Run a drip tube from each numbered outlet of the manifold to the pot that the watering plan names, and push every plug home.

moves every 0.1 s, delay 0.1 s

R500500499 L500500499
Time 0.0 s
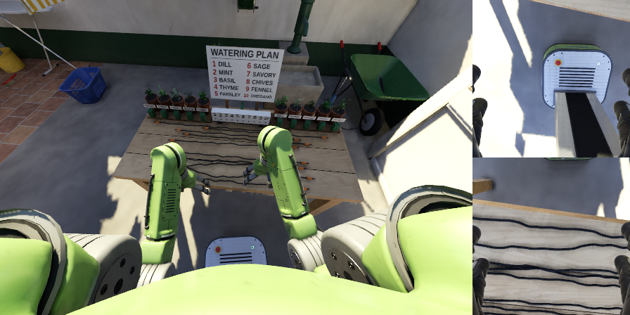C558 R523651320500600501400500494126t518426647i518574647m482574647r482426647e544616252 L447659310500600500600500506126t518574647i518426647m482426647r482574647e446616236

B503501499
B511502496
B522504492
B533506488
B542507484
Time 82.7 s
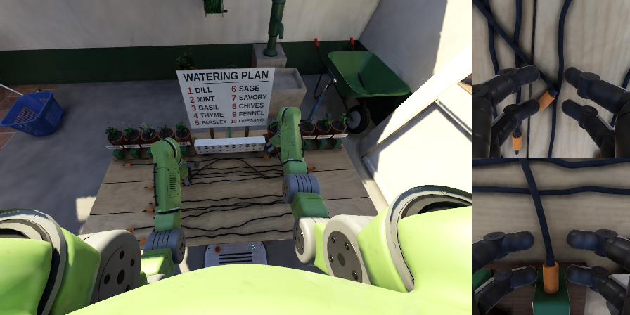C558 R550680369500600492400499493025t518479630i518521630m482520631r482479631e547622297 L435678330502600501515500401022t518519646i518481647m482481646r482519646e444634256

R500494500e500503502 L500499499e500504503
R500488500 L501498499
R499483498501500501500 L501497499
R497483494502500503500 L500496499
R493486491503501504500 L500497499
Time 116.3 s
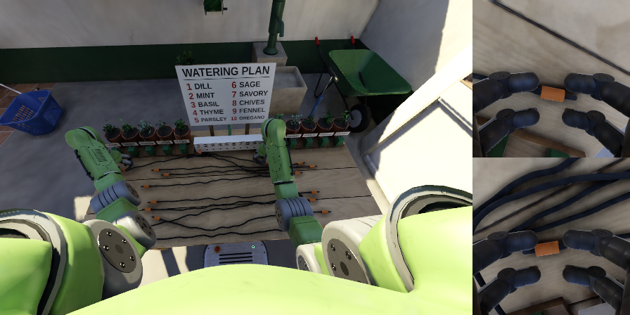C558 R533677354504600500409503542020t518482631i518518631m482518631r482482631e541630279 L354677343498600500416499445020t519518631i518482631m482482631r482518631e407618286

R498499498500518502500 L503498499500482499500
R498499498501518502500 L503498499500482499500
R499499498501519501500 L503499499500482499500
R499499499500519501500 L503500499500482499500
R499500500500518501500 L503499500500482499500
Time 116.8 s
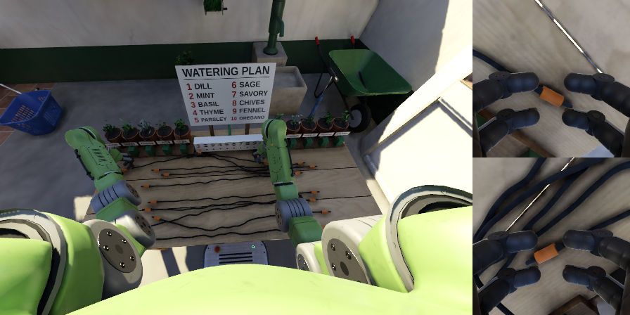C558 R532677353501600500428501569020t518482631i518518631m482518631r482482631e541631279 L355677343500600500438500421020t519518631i518482631m482482631r482518631e407618286

R499500500500518501500 L503499501500482499500
R500501500500518500500 L502499501500482500500
R500501500500518500500 L503501501500482500500
R499501500500518501500 L503501501500482500500
R499501501500519501500 L503500501500482500500
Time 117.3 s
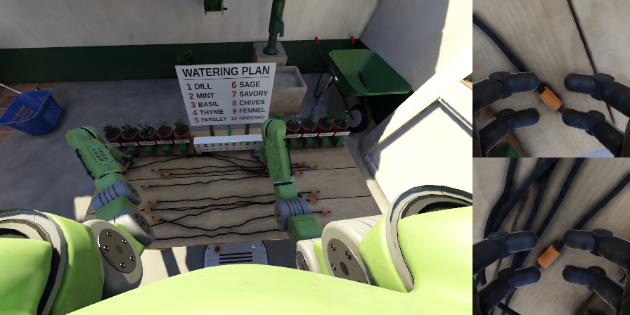C558 R531677354500600500451501587020t518482631i518518631m482518631r482482631e541632280 L356678343501600500464500407020t519518631i518482631m482482631r482518631e407618286

R499502501500519500500 L503500501500482500500
R500503501500518500500 L503501502500482500500
R500503501500518500500 L503501502500483500500
R500502502500516501500 L503501502500484500500
R500502502500514501500 L503501501500486499500
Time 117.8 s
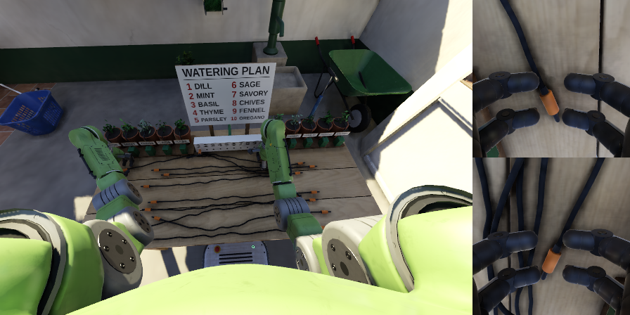C558 R530679355500600499483501598020t518482631i518518631m482518631r482482631e541633281 L356679345501600500495500400020t519518631i518482631m482482631r482518631e407619287

R501501501501511500500 L502500501500489500500
R500501500500509500500 L501500501500492500500
R500500499
L501499500501498500500
R501500499
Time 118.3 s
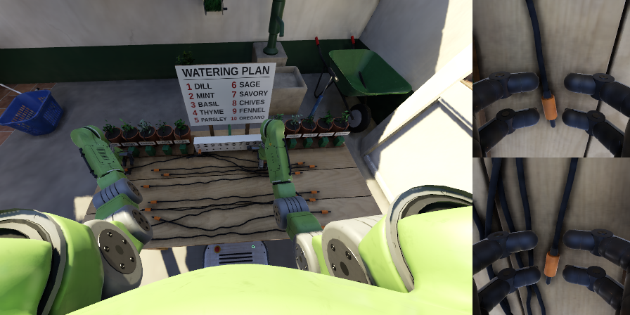C558 R530679356499600499501501600020t518482631i518518631m482518631r482482631e541634281 L357680346502600500513500401020t519518631i518482631m482482631r482518631e407619288

L501499499500500500500
hold
hold
hold
R501501500501501500500 L501500499
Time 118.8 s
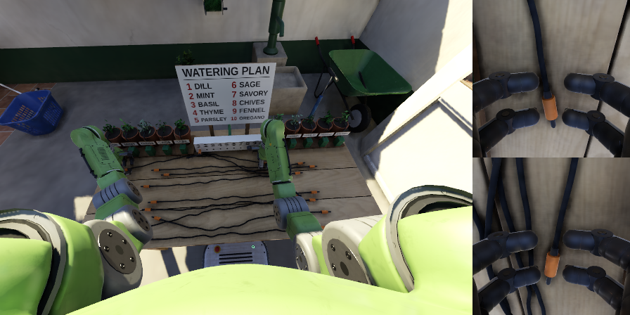C558 R530680356499600499501501600020t518482631i518518631m482518631r482482631e541634281 L357680346502600500513500401020t519518631i518482631m482482631r482518631e407619288

R501503500501502500500 L501502499
R501504500500502500500 L502503499
R501505500500503500500 L502504499500499501500
R501505500 L501505499
R501506500501503501500 L501505499
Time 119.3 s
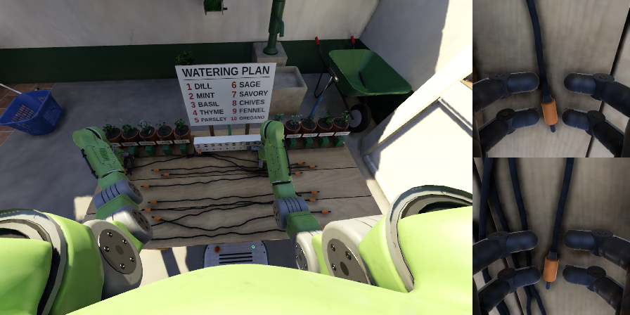C558 R530682356499600500505500600020t518482631i518518631m482518631r482482631e541635281 L357682346501600500514500401020t519518631i518482631m482482631r482518631e407619288

R501506500501503501500 L501505499501499500500
R501505500500503500500 L501505499
R501504500500502500500 L501504499
R500503499501502500500 L501502500
R500502499 L501501499
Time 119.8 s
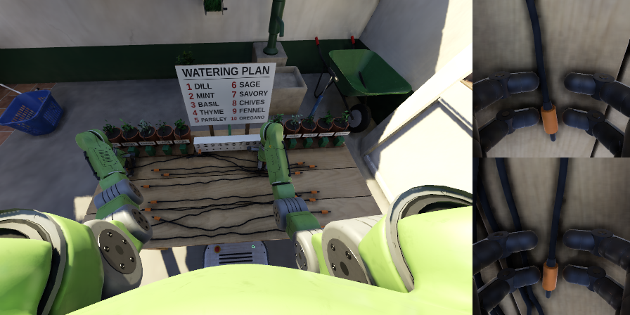C558 R530684357499600500509500600020t518482631i518518631m482518631r482482630e541635281 L357685346502600501515500401020t519518631i518482631m482482631r482518631e407620288

hold
R501500500
Rr500500501
R501500499
hold
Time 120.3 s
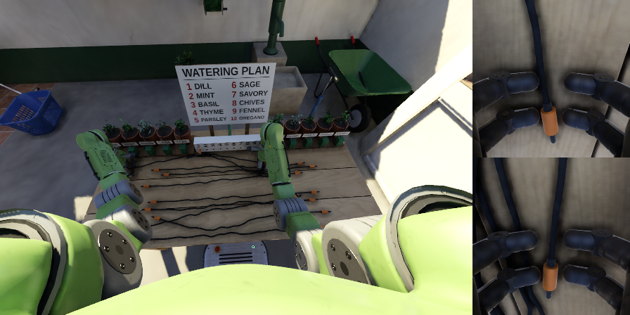C558 R530684357499600501510500600020t518482631i518518631m482518631r482482630e541635281 L357685346501600501515500401020t519518631i518482631m482482630r482518630e407620288

Rr500500501
hold
R500500499500499500500t500505500i500495500m500495500r500504501 Lt500495500i500505500m500504500r500496500
Rr500505500 Lt500494500m500505500r500495500
Rt500505500i500495500m500495500r500505500 Li500505500m500505500
R501501500t500504500i500495500m500495500r500505500 Lt500497500i500505500m500505500r500495500
